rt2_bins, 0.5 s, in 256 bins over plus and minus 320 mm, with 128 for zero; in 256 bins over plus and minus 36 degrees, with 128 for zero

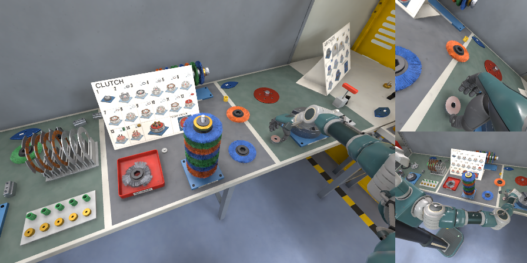R 654 -402 49, -1 -1 -100, 95 32 -1, 54, tips 15 14 124, 21 82 125, 4 83 126, -12 84 122, -28 86 109. Base. Head -3 49. Camera 132 -11 691, 66 -4 -75, -6 -100 0

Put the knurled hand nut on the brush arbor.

0 128 128 116 128 128 128 104 128 127 128 128 129 128 128 128 128 128 128 128 128 128 128 128 128 128 128 128
